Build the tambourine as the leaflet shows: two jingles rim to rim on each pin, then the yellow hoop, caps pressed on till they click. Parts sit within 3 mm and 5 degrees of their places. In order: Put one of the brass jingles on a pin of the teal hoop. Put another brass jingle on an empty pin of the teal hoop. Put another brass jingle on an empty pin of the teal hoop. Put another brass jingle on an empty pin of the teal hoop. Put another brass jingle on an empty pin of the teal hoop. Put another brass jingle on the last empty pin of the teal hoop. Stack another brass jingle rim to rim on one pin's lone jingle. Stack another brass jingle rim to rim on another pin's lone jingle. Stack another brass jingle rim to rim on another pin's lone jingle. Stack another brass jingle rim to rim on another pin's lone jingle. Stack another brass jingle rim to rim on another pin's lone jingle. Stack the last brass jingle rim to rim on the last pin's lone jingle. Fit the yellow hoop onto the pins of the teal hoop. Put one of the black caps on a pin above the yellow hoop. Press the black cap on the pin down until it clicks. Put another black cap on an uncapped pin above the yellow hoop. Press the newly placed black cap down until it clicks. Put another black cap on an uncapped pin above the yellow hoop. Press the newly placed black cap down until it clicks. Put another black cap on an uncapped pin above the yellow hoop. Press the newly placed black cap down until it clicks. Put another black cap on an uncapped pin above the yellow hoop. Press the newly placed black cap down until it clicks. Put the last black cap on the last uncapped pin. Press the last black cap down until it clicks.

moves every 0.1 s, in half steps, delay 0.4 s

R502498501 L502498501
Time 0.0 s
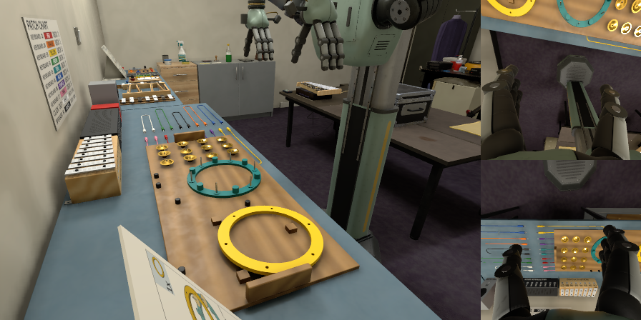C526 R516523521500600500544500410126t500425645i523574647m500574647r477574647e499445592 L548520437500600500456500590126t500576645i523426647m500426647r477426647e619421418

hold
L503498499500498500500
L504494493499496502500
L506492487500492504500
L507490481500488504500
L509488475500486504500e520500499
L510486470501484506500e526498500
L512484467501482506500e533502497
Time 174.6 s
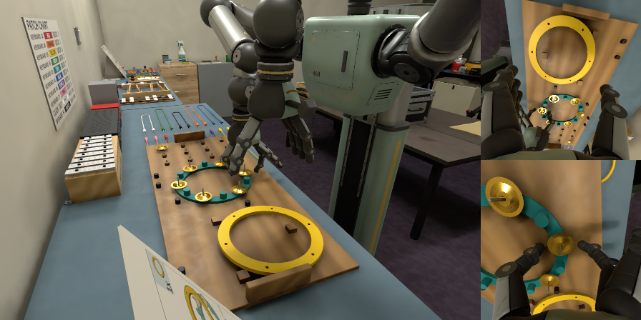C526 R505596431503600500598497519054t500464645i523603629m500535646r477602629e484489494 L516556366500600500410500457126t500576645i523426647m500426647r477426647e588470353

R499460502
R490460508
R473470520
R458482532
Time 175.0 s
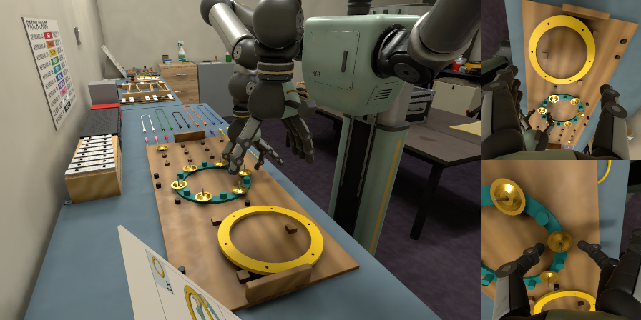C526 R505593431503600500598497519054t500464645i523603629m500535646r477602629e484487495 L516556366500600500410500457126t500576645i523426647m500426647r477426647e588470353

R449492539500498500500
R444498543500496500500e490492541
R440498545500496500500
R438498548500496500500
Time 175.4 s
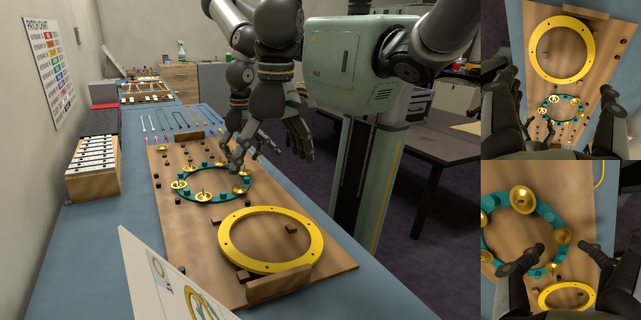C526 R502585432503600500598497519054t500464645i523603629m500535646r477602629e484483499 L517556366500600500410500457126t500576645i523426647m500426647r477426647e588470353

R433498549502496501500
R427498551502496501500
R425498549500496500500
R424500551499496502500
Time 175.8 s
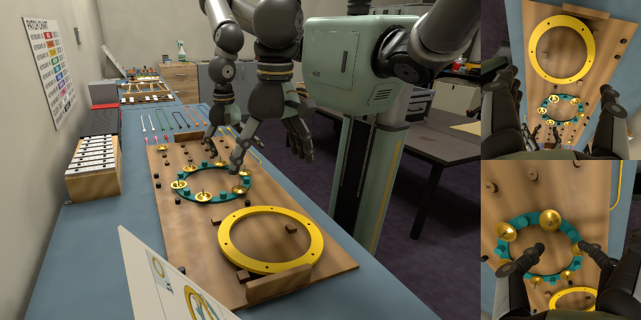C526 R490584441503600500598497521054t500464645i523603629m500535646r477602629e481481509 L516557366500600500410500457126t500576645i523426647m500426647r477426647e588470353

R424498551499496502500e496498536
R429498552500496500500e499498531
R429498554500496500500e496504528
R430500553e490520530
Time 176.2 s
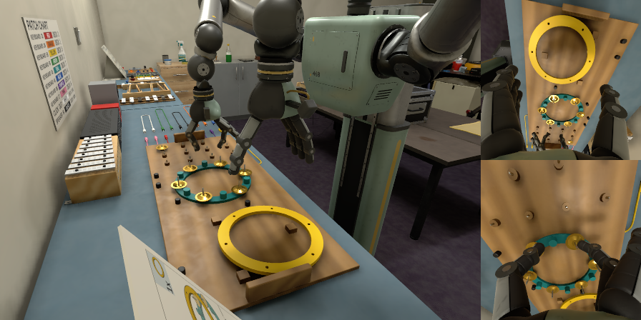C526 R475584451504600501597496524054t500464645i523603629m500535646r477602629e479482519 L516556366500600500410500456126t500576645i523426647m500426647r477426647e588470353

R430498550501496503500e492522523
R431498548e496514514
R433496545500496500500
R436498544
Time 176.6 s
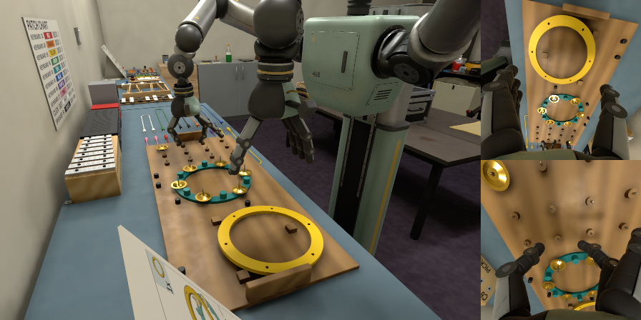C526 R458584463504600501596496527054t500464645i523603629m500535646r477602629e479482527 L516556366500600500410500457126t500576645i523426647m500426647r477426647e589470353

R443500544e492518505
R451506540501498503500e491526503
R462522530
R476536518500500500500
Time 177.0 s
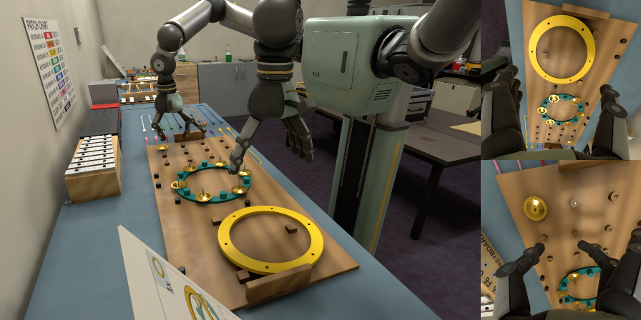C526 R443584473503600501595497530054t500464645i523603629m500535646r477602629e478484532 L516556366500600500410500457126t500576645i523426647m500426647r477426647e589470353

R490540508
R501540503e489538495
R503534499e491536496
R502524501e494524494
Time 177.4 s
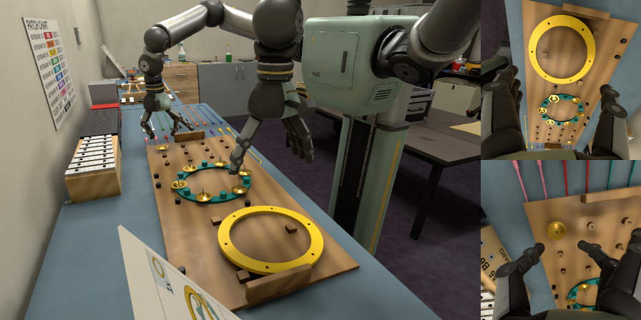C526 R432587481503600501595497531054t500464645i523603629m500535646r477602629e476489534 L516557366500600500410500456126t500576645i523426647m500426647r477426647e589470353

R503514499
R504506500
R502502501
hold
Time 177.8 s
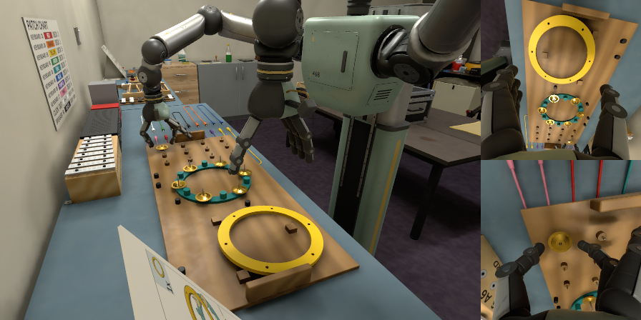C526 R430595482504600501595496531054t500464645i523603629m500535646r477602629e474495534 L516556366500600500410500457126t500576645i523426647m500426647r477426647e589470353

R502498501
hold
hold
hold
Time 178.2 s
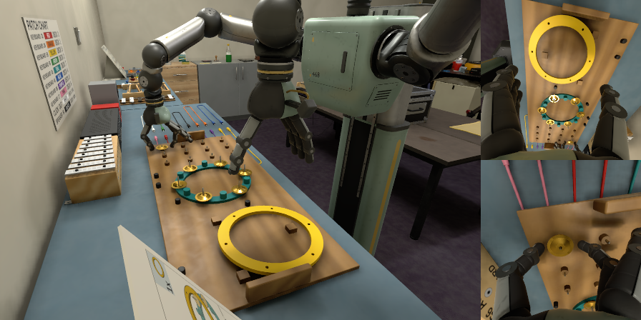C526 R430598482503600501595497531054t500464645i523603629m500535646r477602629e474497533 L516556366500600500410500457126t500576645i523426647m500426647r477426647e589470353

hold
hold
hold
R503498499
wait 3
Rt500504500m500497500
Rt500505500m500495500
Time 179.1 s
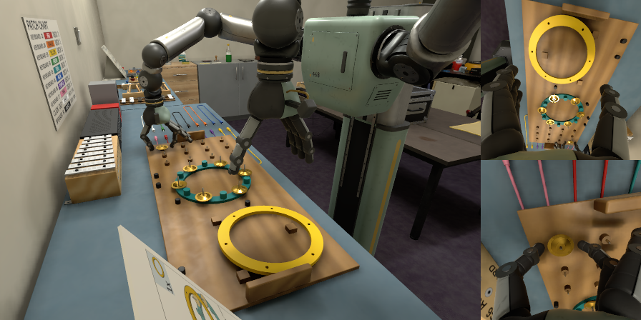C526 R430598482503600501595497531054t500464645i523603629m500535646r477602629e474497533 L516556366500600500410500457126t500576645i523426647m500426647r477426647e589470353

hold
Rt500505500m500495500
Rt500505500m500495500
Rt500505500m500495500
Rt500501500m500499500
Rt500503499i500498502m500494499r500498502
Rt500505499i500494505m500491498r500495505
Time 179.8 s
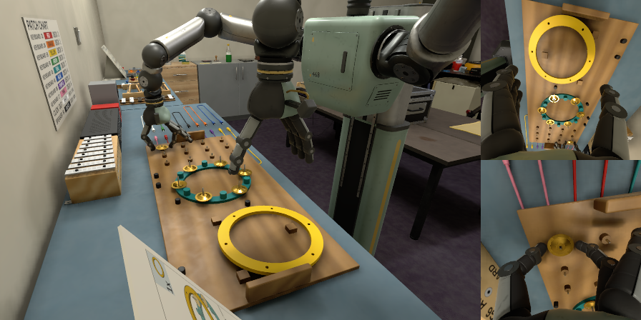C526 R430598481503600501595497531045t500468645i523603629m500531647r477602629e474497533 L516556366500600500410500457126t500576645i523426647m500426647r477426647e589470353

Rr500494505
Rt500506499i500494505m500491498r500494505
Ri500494505r500494505
Ri500494505r500493505
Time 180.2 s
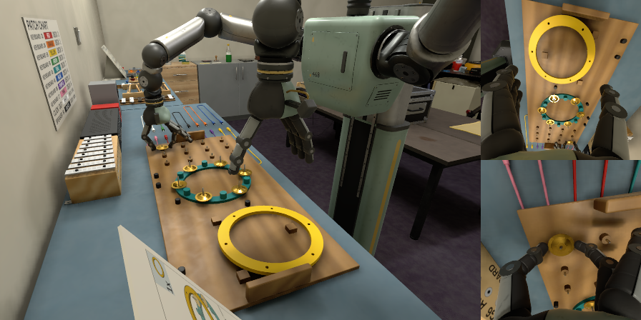C526 R430598481503600501595497531042t500470645i523602629m500529647r477602629e474497533 L516556366500600500410500457126t500576645i523426647m500426647r477426647e589470353

Ri500493505
Ri500497502
Rr500496502
R503496502i500499501r500496502
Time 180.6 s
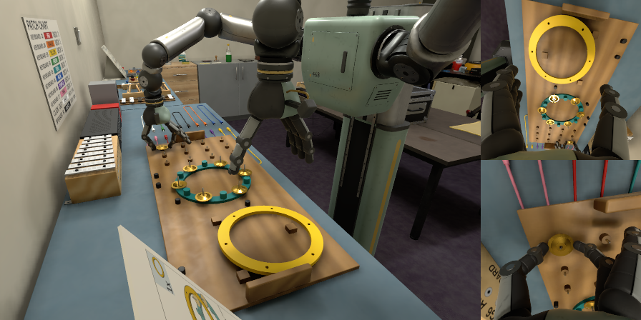C526 R430598481503600501595497531040t500471645i523596635m500528646r477596635e474497533 L516556366500600500410500457126t500576645i523426647m500426647r477426647e589470353

Ri500498501r500495503
R502494501t500507498r500495503
R502492501i500500499
R503492502i500498501m500495499
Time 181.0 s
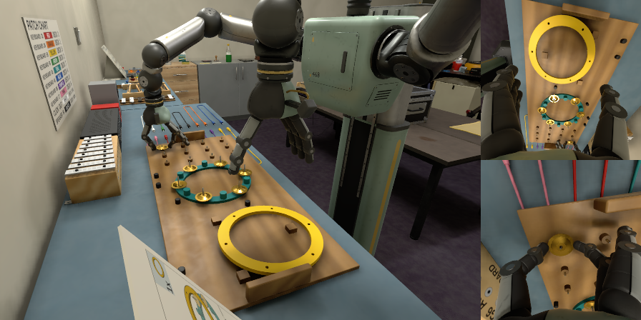C526 R430597481503600501595497531039t500471645i523590639m500528646r477589639e474497533 L516556366500600500410500457126t500576645i523426647m500426647r477426647e589470353

R503488502i500496502m500495499
R503486502t500506499i500494503
R503482499t500505500m500496500
R501474498t500504500m500497500
